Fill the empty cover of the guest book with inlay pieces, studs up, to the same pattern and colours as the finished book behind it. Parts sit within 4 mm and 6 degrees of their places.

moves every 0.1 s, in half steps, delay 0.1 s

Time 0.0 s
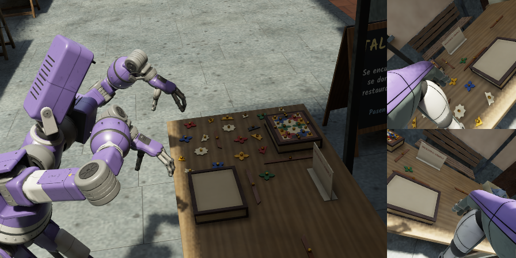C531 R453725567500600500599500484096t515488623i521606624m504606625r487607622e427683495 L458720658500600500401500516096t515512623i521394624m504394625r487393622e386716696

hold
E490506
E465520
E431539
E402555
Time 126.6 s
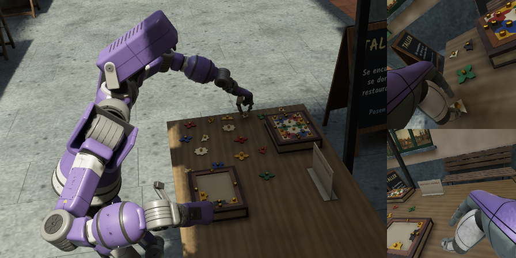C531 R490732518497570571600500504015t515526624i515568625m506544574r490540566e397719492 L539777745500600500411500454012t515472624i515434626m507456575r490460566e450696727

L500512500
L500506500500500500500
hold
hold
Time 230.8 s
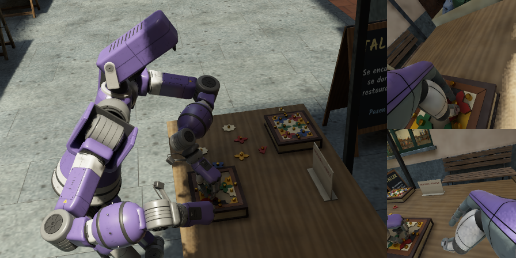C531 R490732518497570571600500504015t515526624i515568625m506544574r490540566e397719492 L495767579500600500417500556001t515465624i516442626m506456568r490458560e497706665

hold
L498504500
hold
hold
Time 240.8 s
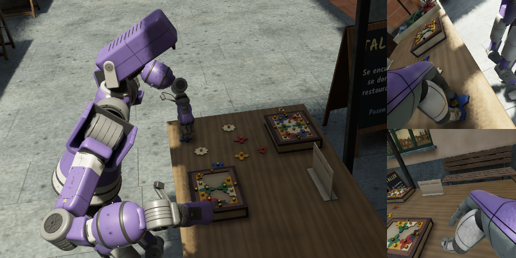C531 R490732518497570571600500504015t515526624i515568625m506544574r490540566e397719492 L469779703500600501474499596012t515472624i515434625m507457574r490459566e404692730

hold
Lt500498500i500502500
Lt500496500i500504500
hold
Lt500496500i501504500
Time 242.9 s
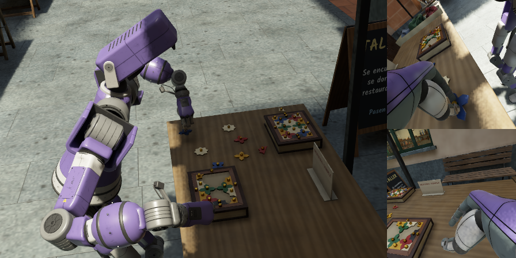C531 R490732518497570571600500504015t515526624i515568625m506544574r490540566e397719492 L470767700500600500474500597000t515465624i516443625m507456567r490459559e400690729

L525468427500504500500i501507498m500500497r500499498e528500508
L529484420500504500500t500498500e545502511
L500500504500500500500t499505502i499496502m499500509r500502509e498500500
Lt499502502i500499502
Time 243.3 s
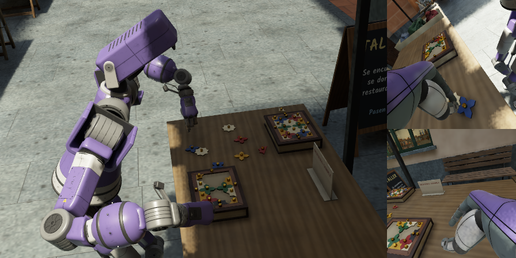C531 R490732518497570571600500504015t515526624i515568625m506544574r490540566e397719492 L475761685500600501477499597000t516460623i517448624m507456564r490458557e406690731

Lt499500501i500501501
Lt500497501i501504500
Lt500496500
Lt500499500i500501500
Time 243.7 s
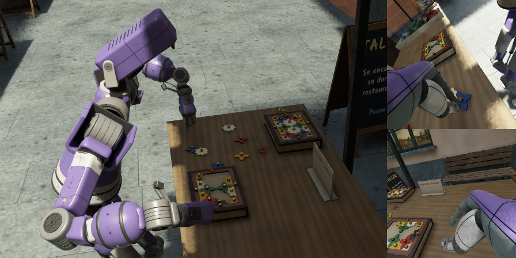C531 R490732518497570571600500504015t515526624i515568625m506544574r490540566e397718492 L472762691500600501476499597000t515461624i517447626m506456574r490460566e403690730

L500504496t500507500i498491500
L503508490500502500500t500512500i498484501
L507514480t500511500i498486500
L512520475500504500500i499493500
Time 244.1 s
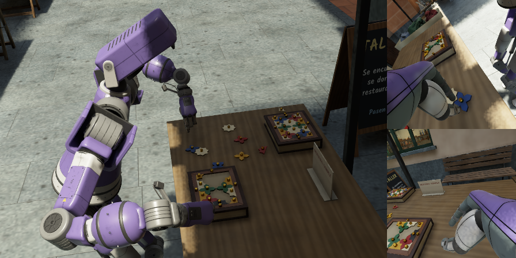C531 R490732518497570571600500504015t515526624i515568625m506544574r490540566e397718492 L473763690500600501477499597006t515468625i515438626m506456574r490460566e404689730

L512524471498504500500
L512526469498504500500
L510526475
L507526482500502498500
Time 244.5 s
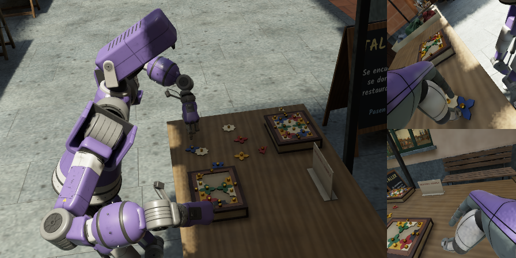C531 R490732518497571571600500504015t515526624i515568625m506544574r490540566e397718492 L476768683500600500479500598012t515472624i515434626m506456574r490460566e411689732

L505522488
L503516492
L500510496
hold
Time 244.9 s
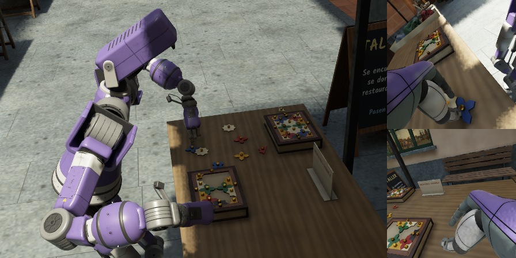C531 R490732518497571571600500504015t515526624i515568625m506544574r490540566e397718492 L477772681500600500480500598012t515472624i515434626m506456574r490460566e416688732

L500500500
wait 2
L500510500
L500524502
L500534502
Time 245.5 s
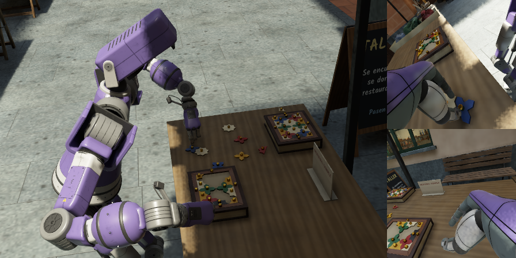C531 R490732518497570571600500504015t515526624i515568625m506544574r490540566e397718492 L476774681500600500480500598012t515472624i515434626m506456574r490460566e417688732

L500534502
L500524500
hold
hold
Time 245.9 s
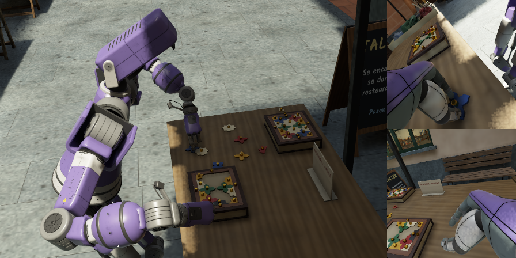C531 R490732518497571571600500504015t515526624i515568625m506544574r490540566e397718492 L476780681500600500480500598012t515472624i515435626m506456574r490460566e422688733

L500502500t500498500i500502500
Lt500494500i501507500
L500500500
Lt500495500i501507500
Lt500495500i501508500
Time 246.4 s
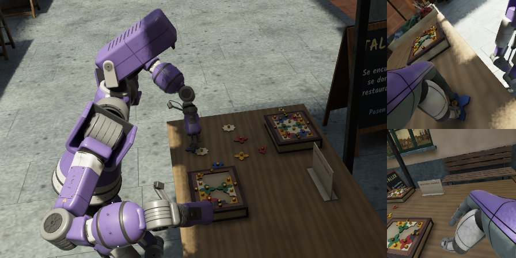C531 R490732518497570571600500504015t515526624i515568625m506544574r490540566e397718492 L476779681500600500480500598006t515468625i516439626m506456574r490460566e422688733

Lt500499500i501507500
Lt500499500i501507499
Lt500494498i501508497m500500499r500499499
Lt501488497i501510496m500500497r500500497
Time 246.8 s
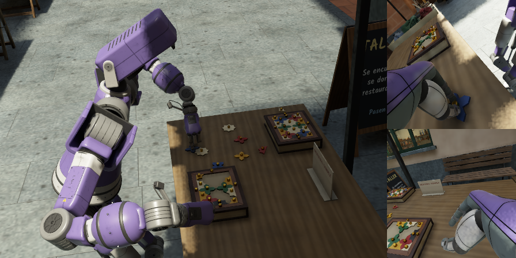C531 R490732518497570571600500504015t515526624i515568625m506544574r490540566e397718492 L476779681500600500480500598003t515467625i516444627m506456574r490460566e422688733

Lt501488496
Lm500500497r500500497
Lt501490497m500500497r500500497
Lm501500497
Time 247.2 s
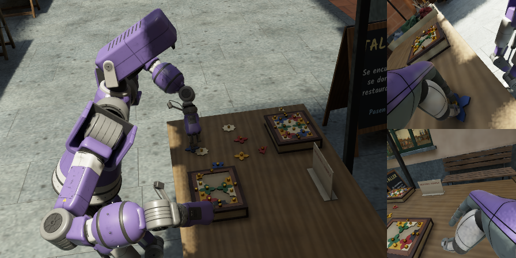C531 R490732518497570571600500504015t515526624i515568625m506544574r490540566e397718492 L476779681500600500480500598001t515466625i516444626m506456571r490460563e422688733

Lm501500497r500500497
L500488500
L500472498m500500497r500499497
L503450492e482490501
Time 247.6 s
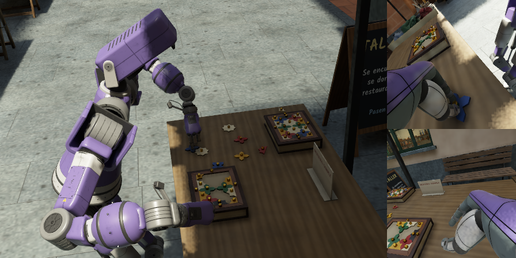C531 R490732518497570571600500504015t515526624i515568625m506544574r490540566e397718492 L476779681500600500480500598001t515466624i516444626m507456568r490460560e421688733

L507434482
L513434463500502502500m500500497r500499498
L520444441
L525462427
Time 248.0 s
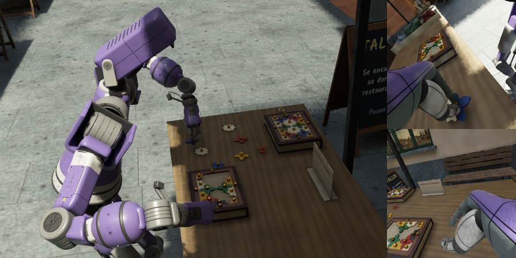C531 R490732518497570571600500504015t515526624i515568625m506544574r490540566e397718492 L478766677500600500480500598001t515466624i516444626m507456565r490459558e418687733

L528478418500502500500m500499499r500499499
L530490414
L530494412500502500500
L530494410
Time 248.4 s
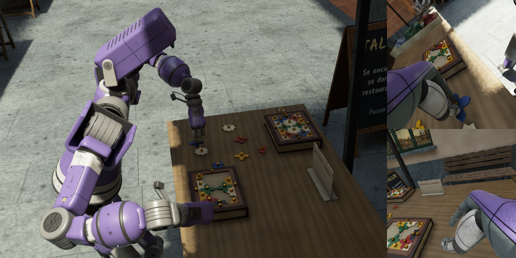C531 R490732518497571571600500504015t515526624i515568625m506544574r490540566e397718492 L484761661500600500482500598002t515466624i516444626m507455563r490457556e432686732

L528494412498502500500
L530494410
L530498414500502498500
L530500412500502498500
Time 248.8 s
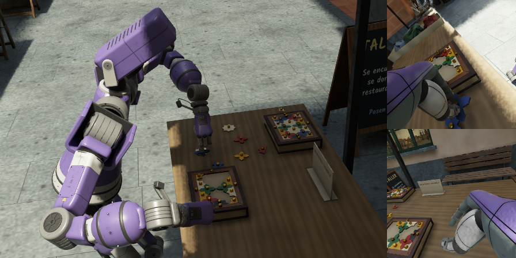C531 R490732518497571571600500504015t515526624i515568625m506544574r490540566e397718492 L490760642499600500483500599002t515466624i516444626m507455563r490457556e453687726

L528500414498502500500
L528500414498502500500
L530500412e581504431
L530500412500502498500e575502427
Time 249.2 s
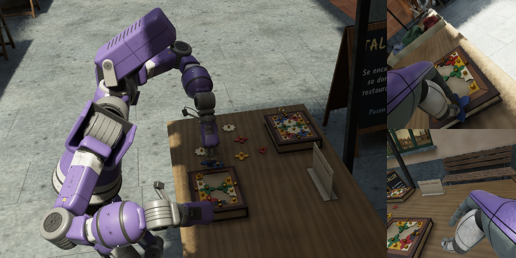C531 R490732518497571571600500504015t515526624i515568625m506544574r490540566e397718492 L496760623499600500485500599002t515466624i516444626m507455563r490457556e472689714

L530498412e565504424
L530498414498502500500e555506423
L530502414498502500500
L530504414
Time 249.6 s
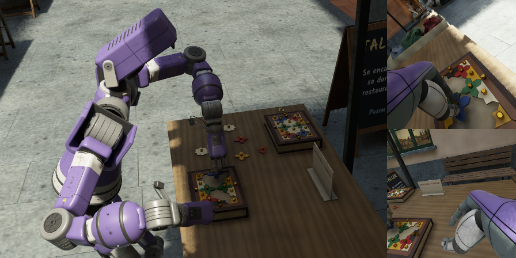C531 R490732518497571571600500504015t515526624i515568625m506544574r490540566e397718492 L502759604499600500486500599002t515466624i516444626m507455563r490457556e487689698

L530504414500502498500
L525512427
L522518441
L515524459e513514457
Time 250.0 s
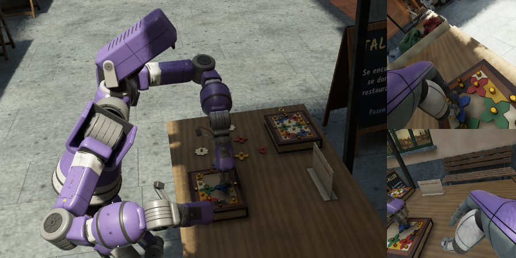C531 R490732518497571571600500504015t515526624i515568625m506544574r490540566e397718492 L508761587500600501488499599002t515466624i516444626m507455563r490457556e495692681

L508528476e506512472
L505520490
hold
hold
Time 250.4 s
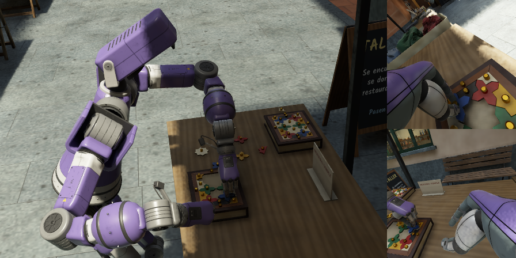C531 R490732518497571571600500504015t515526624i515568625m506544574r490540566e397718492 L511766580500600500488500599002t515466624i516444626m507455563r490457556e497695674

hold
hold
L500502502
hold
L500502502
